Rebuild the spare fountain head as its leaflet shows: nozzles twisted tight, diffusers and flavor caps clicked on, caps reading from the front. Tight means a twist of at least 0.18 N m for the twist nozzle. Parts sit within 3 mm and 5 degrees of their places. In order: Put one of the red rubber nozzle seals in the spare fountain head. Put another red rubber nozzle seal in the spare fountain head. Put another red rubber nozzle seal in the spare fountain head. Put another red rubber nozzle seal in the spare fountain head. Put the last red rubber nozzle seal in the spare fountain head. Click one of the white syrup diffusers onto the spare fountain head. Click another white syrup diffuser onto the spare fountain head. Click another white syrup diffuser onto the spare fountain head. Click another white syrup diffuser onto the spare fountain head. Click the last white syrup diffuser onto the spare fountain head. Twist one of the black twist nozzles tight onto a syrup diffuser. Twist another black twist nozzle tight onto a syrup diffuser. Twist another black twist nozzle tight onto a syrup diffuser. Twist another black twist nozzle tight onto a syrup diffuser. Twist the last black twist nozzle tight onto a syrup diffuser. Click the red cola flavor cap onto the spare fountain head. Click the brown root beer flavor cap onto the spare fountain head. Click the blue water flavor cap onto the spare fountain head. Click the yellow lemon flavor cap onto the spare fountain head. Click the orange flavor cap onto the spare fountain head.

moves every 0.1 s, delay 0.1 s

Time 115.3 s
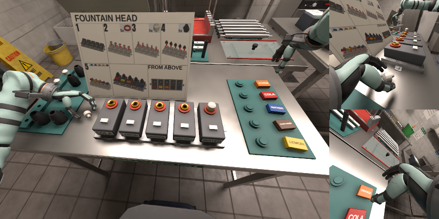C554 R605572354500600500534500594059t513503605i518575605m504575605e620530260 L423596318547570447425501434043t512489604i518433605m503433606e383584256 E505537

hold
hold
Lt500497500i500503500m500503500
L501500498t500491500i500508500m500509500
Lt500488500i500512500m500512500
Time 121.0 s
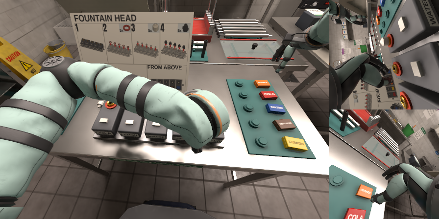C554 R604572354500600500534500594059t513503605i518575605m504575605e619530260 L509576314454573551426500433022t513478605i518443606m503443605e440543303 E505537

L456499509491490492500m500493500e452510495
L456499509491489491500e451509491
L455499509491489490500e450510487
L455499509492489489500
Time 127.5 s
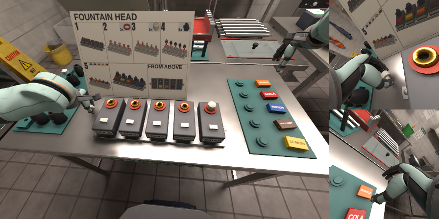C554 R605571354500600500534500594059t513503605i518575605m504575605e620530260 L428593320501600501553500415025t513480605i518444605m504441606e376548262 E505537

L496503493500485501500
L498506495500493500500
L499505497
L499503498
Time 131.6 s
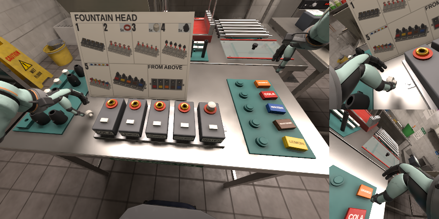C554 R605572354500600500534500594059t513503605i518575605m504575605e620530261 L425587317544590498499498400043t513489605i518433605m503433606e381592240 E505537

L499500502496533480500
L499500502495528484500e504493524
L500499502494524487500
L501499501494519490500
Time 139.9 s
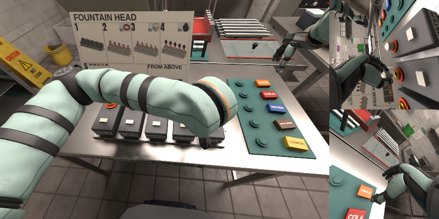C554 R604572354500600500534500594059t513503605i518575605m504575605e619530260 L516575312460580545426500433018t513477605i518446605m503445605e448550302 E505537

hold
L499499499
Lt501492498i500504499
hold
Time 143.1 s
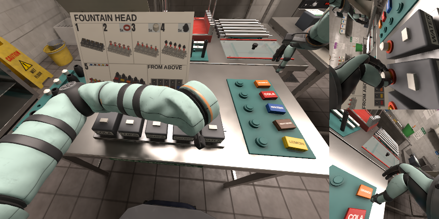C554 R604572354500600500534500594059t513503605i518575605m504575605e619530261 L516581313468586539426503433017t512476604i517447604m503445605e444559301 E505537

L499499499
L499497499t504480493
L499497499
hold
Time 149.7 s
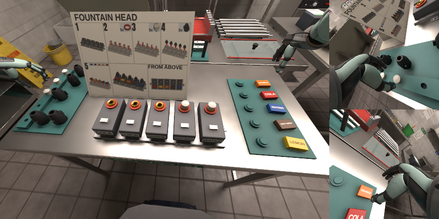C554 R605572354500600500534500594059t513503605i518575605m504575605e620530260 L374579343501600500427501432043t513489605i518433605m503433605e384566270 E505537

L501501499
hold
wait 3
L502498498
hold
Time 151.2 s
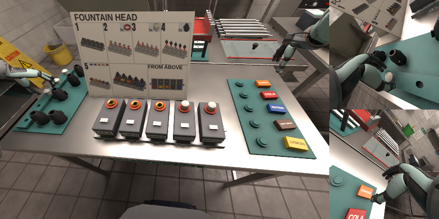C554 R605572354500600500534500594059t513503605i518575605m504575605e620530260 L375590343501600500427500432043t513489605i518433605m503433605e385573268 E505537

L501502499
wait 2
Lt500497500i500503500m500503500
L500499498t500491500i500508500m500508500
Lt500488500i500512500m500512500
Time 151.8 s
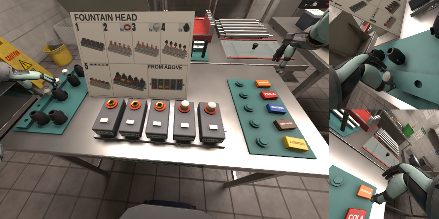C554 R605572354500600500534500594059t513503605i518575605m504575605e620530260 L375591343500600500427500432041t513488605i518434605m503434605e385573268 E505537

Lt500497500i500501500m500501500
L501498499t500489498i500506499m500503499
Lt500498500i500503500m500503500
Lt500497500
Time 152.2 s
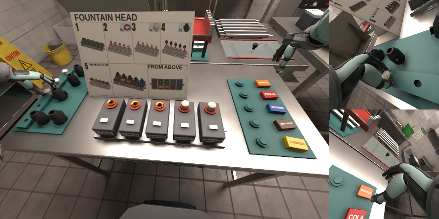C554 R605572354500600500534500594059t513503605i518575605m504575605e620530260 L375592343500600500427500432024t513478604i518442605m503440605e385573268 E505537

L501496499t500503500i500503500
L501487499t500493498i500503499m500500499
L501475498t501483495i500509497m501503498
L504468497t501484496
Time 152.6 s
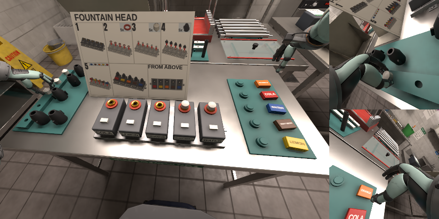C554 R605572354500600500534500594059t513503605i518575605m504575605e620530260 L375588343501600500427500432020t513478604i518445605m503444605e384570269 E505537

L511466496e499488505
L526472493t502485496i499511497m500504499e499499499
L542481490t502484495e498508493
L550489487t502482493i499513495m500506498e499513491
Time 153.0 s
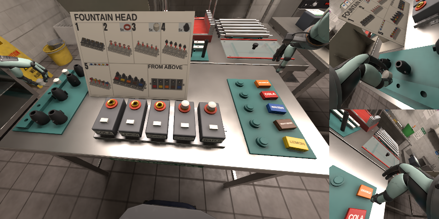C554 R605571354500600500534500594059t513503605i518575605m504575605e620530260 L383576341500600500427500431018t513475604i518445605m504444604e383569267 E505537

L553493486t502480492i499515494e501513493
L554496486t503479491i499516494m500507497e502512496
L554497486t503477491i499517494m500509497e504510499
L554497486e505508503
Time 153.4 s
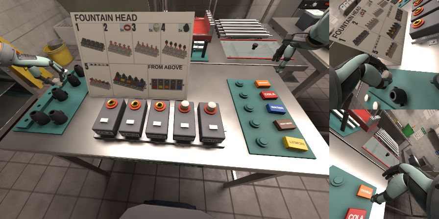C554 R605572354500600500534500594059t513503605i518575605m504575605e620530260 L406574336499600500427499431017t513474603i518445605m503445604e383574264 E505537

L554496486e507505506
L554497486e508504509
L554496487t502479493i500515495m501506498e510502512
L553497487t502481493i500514495e512501515
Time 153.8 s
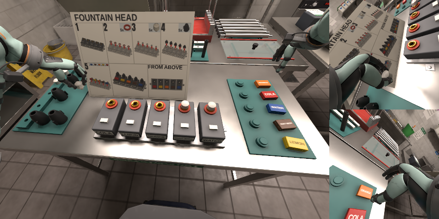C554 R605572354500600500534500594059t513503605i518575605m504575605e620530260 L429573330499600500427499431016t513475604i517446605m503446604e385575268 E505537

L553496487t501482494i499513496m501505498e515499518
L554496486t501484495i499510497e517499521
L554496486t501486496i499509497m500504498e520498523
L554497486t501487496e524497524
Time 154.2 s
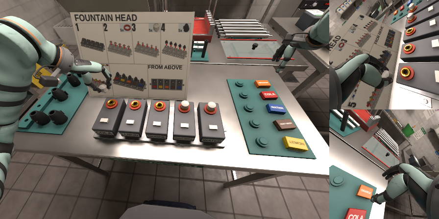C554 R605572354500600500534500594059t513503605i518575605m504575605e620530260 L453572325499600500427499431017t513475604i518446605m503445605e392573276 E505537

L554496486t501488497m500504499e527495525
L554496486t501486496e531495526
L553497487t502482494i499512496m501505498e534496526
L550498488t502481494m501506498e535497523
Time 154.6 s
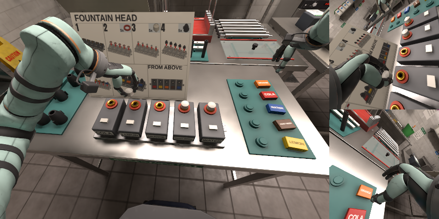C554 R605572354500600500534500594059t513503605i518575605m504575605e620530260 L476571320499600500427499431017t513476604i518446605m503445605e404570288 E505537

L545499488i499513496e534498519
L533501491i499512496m500506498
L521503494
L510504496t501487496i499510497m500505498
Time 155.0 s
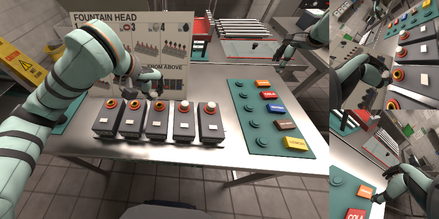C554 R604572354500600500534500594059t513503605i518575605m504575605e619530260 L493572316499600500427499431017t513475604i518446605m504445605e415568294 E505537

L502504498t501490497i499507498m500504499
L499503499t501491498
L499501499m500503499
hold
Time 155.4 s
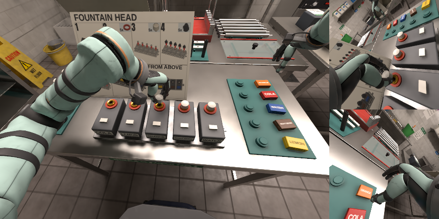C554 R605572354500600500534500594059t513503605i518575605m504575605e620530260 L495574315500600500427500431018t513476604i518446605m503445605e416570293 E505537

Li499506498
L499499499
Lt501491498i499506499
hold
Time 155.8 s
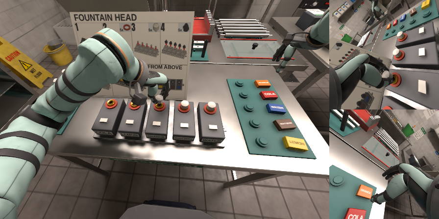C554 R604572354500600500534500594059t513503605i518575605m504575605e620530260 L495574315500600500427500431018t513476605i518446605m503445605e416570293 E505537

hold
Lt500492498i500506498m501502499
L498498499t500494499i500504499
Lt500495499i500503499m501501500
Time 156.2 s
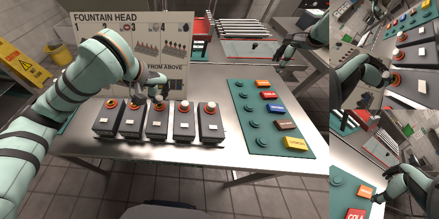C554 R604572354500600500534500594059t513503605i518575605m504575605e620530260 L495574315500600500427500431018t513476605i518446605m503445605e415570293 E505537

hold
Lm500501500
hold
L499500499t500495499
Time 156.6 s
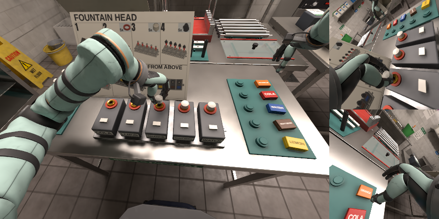C554 R605572354500600500534500594059t513503605i518575605m504575605e620530260 L494574315500600500427500431019t513477605i518445605m504445605e415570293 E505537

L499501498
L499503498
L499505499
L499507499
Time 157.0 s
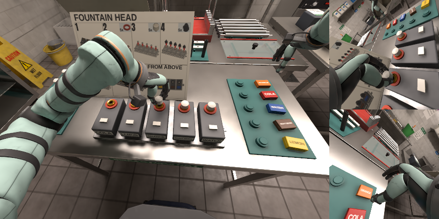C554 R604572354500600500534500594059t513503605i518575605m504575605e620530260 L494576315500600500427500431019t513477605i518445605m503445605e415572292 E505537

L499507498
L499506499
L499505499
L499504499
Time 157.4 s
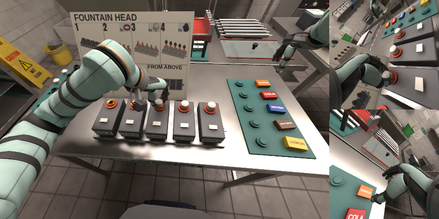C554 R604572354500600500534500594059t513503605i518575605m504575605e620530260 L494579315500600500427500431019t513477605i518446605m504445605e415574291 E505537

L499503500t500492498i500505499m500502499e503509497
L499500500t500490497i500506498m500503499e503506499
L499496500t500489497
L499495500t500488497i499507498m500503499
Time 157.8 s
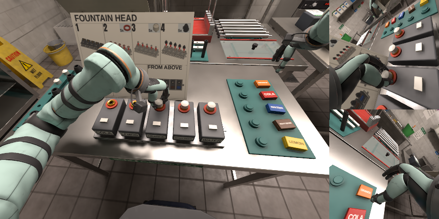C554 R605572354500600500534500594059t513503605i518575605m504575605e620530261 L494580315500600500427500431018t513477605i518446605m503445605e415575291 E505537

Lt501485496i499508498m500504499
Lt501484495i499509497
Lt501485496i499508498
Lt500488497i500506498m500503499
Lt500491498i500505499m500502499
Lt500493498i500504499m500501499
Lt500496499i499502500m500501500
Lt500499500i499500500m500501500
Lt500501500i500499500m500499500
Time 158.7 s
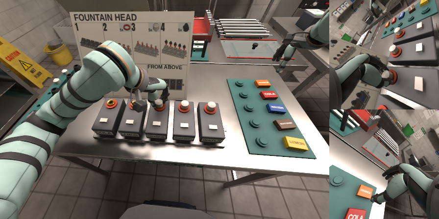C554 R604572354500600500534500594059t513503605i518575605m504575605e620530260 L494579315500600500427500431020t514478605i518445606m503445605e415575291 E505537

L499498499t500501500i500499500m500498500
L499493499t500502500i500498500m500497500
L499483499t500502500i500497500m500497500
L494476500t500508499i500491499m500492500
L485476503t499509499i500490499m500490500
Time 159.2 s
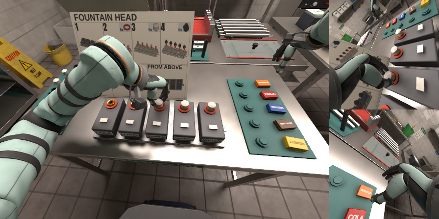C554 R604572354500600500534500594059t513503605i518575605m504575605e620530260 L494574315500600500427500431025t513480605i518442606m503442605e414569293 E505537

L473481507500499500500i500492500e482492495
L460488510500497500500e473500487
L451494512500495500500t500502500e468503481
L449497513500495500500e468505478
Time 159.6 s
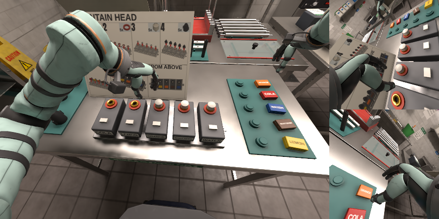C554 R604572354500600500534500594059t513503605i518575605m504575605e620530260 L480568319500600500429500429042t513488604i518433605m503433605e403567288 E505537

L449499513500495500500e471506477
L450500512500494500500e475507477
L450501513500494501500e478506478
L449501513500495501500e481505479
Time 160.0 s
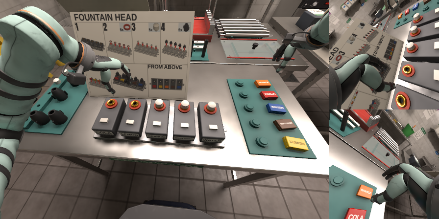C554 R605572354500600500534500594059t513503605i518575605m504575605e620530260 L458568325501600500435501424043t513489604i518433605m503433605e391569277 E505537

L449500514500494501500e485505481
L450500515500494501500e488504484
L451501515500494501500e491504487
L451501516500494501500e494504491
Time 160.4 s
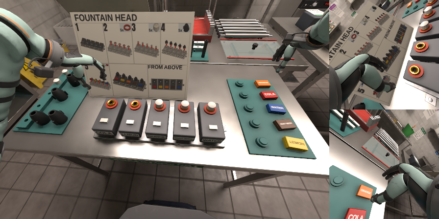C554 R605572354500600500534500594059t513503605i518575605m504575605e620530260 L436569331501600500442501419043t513489604i518433605m503433605e385571269 E505537

L451501517500495501500e497503495
L452501518500494501500e499502498
L452501519500494501500e502500502
L453501520501494501500
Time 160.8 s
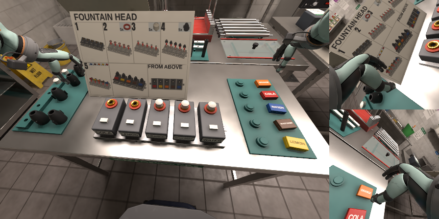C554 R605571354500600500534500594059t513503605i518575605m504575605e620530260 L415569339501600500449500414043t513489604i518433605m503433605e383571267 E505537

L453501522501494501500
L454501523500494502500
L455502524500494502500e511491518
L455504524501494501500
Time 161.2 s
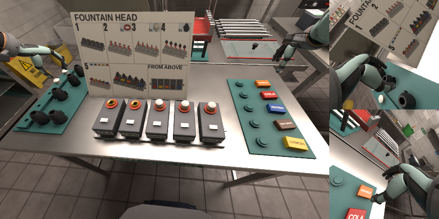C554 R605572354500600500534500594059t513503605i518575605m504575605e620530260 L394570349501600500456500410043t513489604i518433605m503433605e386568272 E505537

L460508522501496501500
L466512519501497502500
L476515513
L488515506
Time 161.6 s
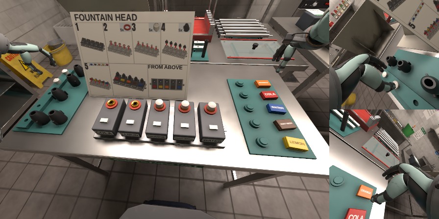C554 R605572354500600500534500594059t513503605i518575605m504575605e620530260 L377575359502600500461501408043t513489604i518433605m503433605e389562278 E505537

L496511502
L500507500500499501500
L501504499
L501502498
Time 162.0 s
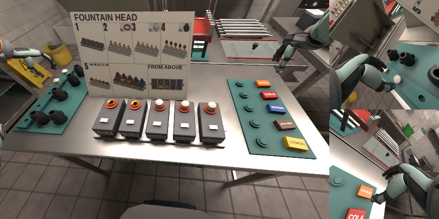C554 R605572354500600500534500594059t513503605i518575605m504575605e620530260 L375580360501600500461500408043t513489604i518433605m503433605e390564278 E505537

hold
hold
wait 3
L502499498
hold
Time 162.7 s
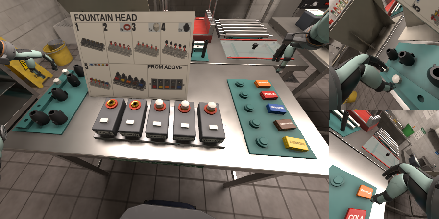C554 R605572354500600500534500594059t513503605i518575605m504575605e620530260 L375580360500600500462500408043t513489604i518433605m503433605e389564277 E505537

hold
hold
L501507498
L502517497
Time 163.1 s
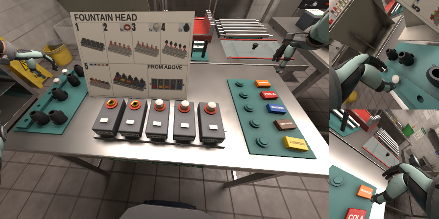C554 R605572354500600500534500594059t513503605i518575605m504575605e620530260 L376582360500600500462500408043t513489604i518433605m503433605e389566277 E505537

L502520498
L501518499
L500513498
L501506498
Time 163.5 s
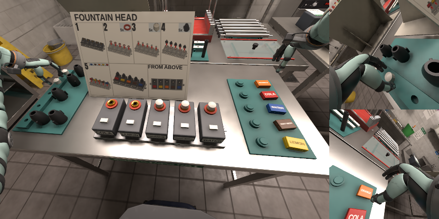C554 R605572354500600500534500594059t513503605i518575605m504575605e620530260 L376590360501600500462500408043t513489604i518433605m503433605e390570275 E505537

L501502498
hold
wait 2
Lt500494500i500506500m500505500
L501499499t500488500i500511500m500511500
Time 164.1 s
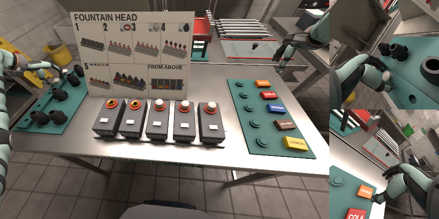C554 R605572354500600500534500594059t513503605i518575605m504575605e620530260 L376591359501600500462500408043t513489604i518433605m503433605e390571275 E505537

Lt500488500i500512500m500512500
Lt500496500i500502500m500501500
Lt501488498i499507498m501503499
Lt500498500i500502500m500503500
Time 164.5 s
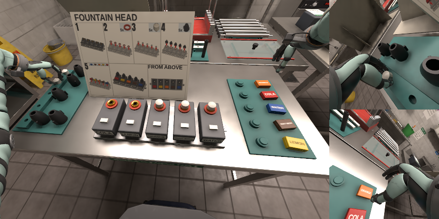C554 R605572354500600500534500594059t513503605i518575605m504575605e620530260 L376592360501600500462500408024t513479604i518443606m503442605e390571275 E505537

Lt500496499i500505499m500503499
L500496499t501488496i500511497m500505499
L500487499t502480493i499514495m500506498
L501476498t501484495i499510497m500504499
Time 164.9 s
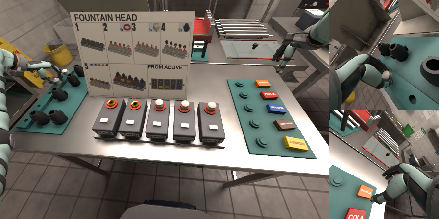C554 R605572354500600500534500594059t513503605i518575605m504575605e620530260 L376591360501600500462500408018t513476604i518446605m503444605e390570275 E505537

L504468496t501484495i499512496m500506498
L508465494500501500500m501506498
L522471486500504500500
L536480478500506500500t502483494
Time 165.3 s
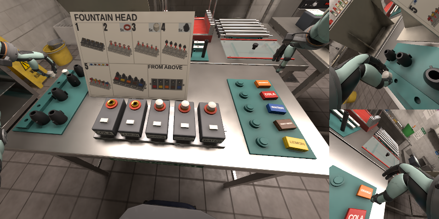C554 R605572354500600500534500594059t513503605i518575605m504575605e620530260 L379578358500600500460500408017t513476604i517446605m503445605e388566275 E505537

L543489474500508500500t502481494i500513496e496516489
L545494473499510499500t502479493i499514496m500507498e497515490
L547496474499510498500t502479492i499514495e497511491
L548497474499510499500t502481493e498509492
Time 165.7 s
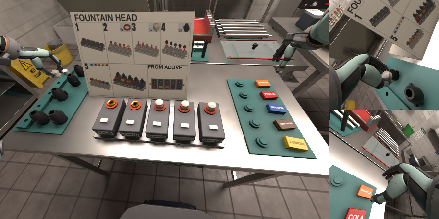C554 R605572354500600500534500594059t513503605i518575605m504575605e620530260 L398573347499600501449500414017t513475604i518446605m503445605e385572269 E505537

L548496475499511499500t502485495i500512496m501506498e500506495
L549497476499511498500t502488496i500509497m501505498e501505499
L549497477499511498500t501490497i500508498m501504499e503504502
L549497478499511499500t501491498i499506498m500503499e505502505
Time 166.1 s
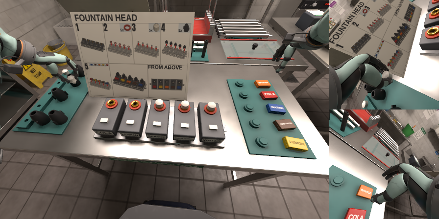C554 R605572354500600500534500594059t513503605i518575605m504575605e620530260 L419573337499600500437500423017t513476604i518447605m504445605e385574267 E505537

L550496478500510499500t501492498e507501508
L550496478500510499500t501490498e510501511
L550497480499511499500t501490497e513501515
L551497481499511499500t501488497i499508498e516500518
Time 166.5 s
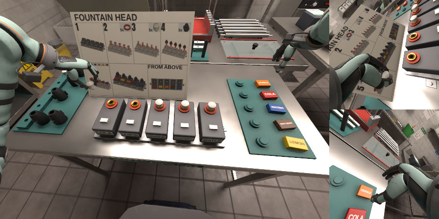C554 R605572354500600500534500594059t513503605i518575605m504575605e620530260 L440572329499600501426500433018t513476604i518447605m503445605e388574272 E505537

L551497481500510499500t501487496m500504498e519501520
L550497482500510499500e522501521
L547498483500508498500e523501520
L541500485500506498500e522502517
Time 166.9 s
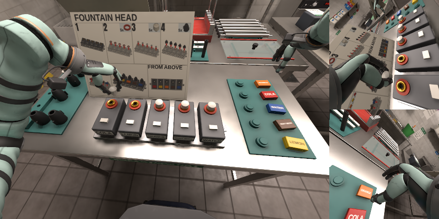C554 R605572354500600500534500594059t513503605i518575605m504575605e620530260 L462571321499600500417499445017t513476604i517446605m503445605e396573280 E505537

L529502489e518504512
L518503492e512506506
L509504495t501491497i500507497m501503499e508507502
L502504498t501493498i500506498
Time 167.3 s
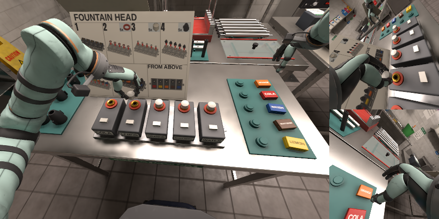C554 R604572354500600500534500594059t513503605i518575605m504575605e620530260 L473573317500600500415500448017t513476604i517446605m503445605e401575283 E505537

L499503499
L499501499t501489497i499507498
Lt501485496i499509497m500504499
L500499499i499510497
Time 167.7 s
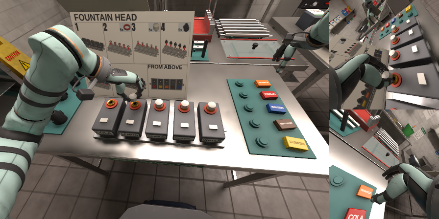C554 R605572354500600500534500594059t513503605i518575605m504575605e620530260 L473574317501600500415501448018t513476604i518447605m503445605e401576282 E505537

Lt501484496m500505499
Lt502486496m501506498
Lt502487496
Lt501489497i500509497m501505498
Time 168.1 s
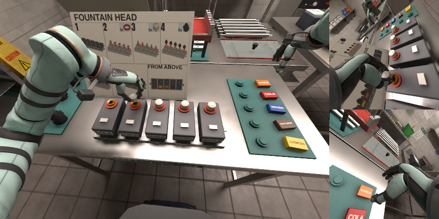C554 R605572354500600500534500594059t513503605i518575605m504575605e620530260 L474575317501600500415501448017t513476604i517446605m503445605e401576282 E505537

L499498499t501491498i500508498m500504499
L498498500t500492498i500507498
Li499506499m500503499
Lt500493498i499505499
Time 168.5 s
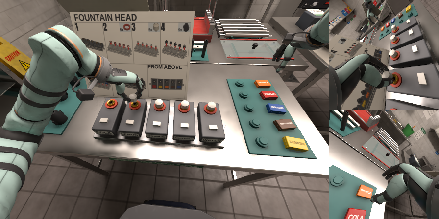C554 R605572354500600500534500594059t513503605i518575605m504575605e620530260 L473574317501600500415501448018t513477604i518447605m503445605e401576282 E505537

Lt500494498i499504499m500502499
Lt500495499
L500500498t500496499i500503499m500501499
L500501497t501494499i500504499
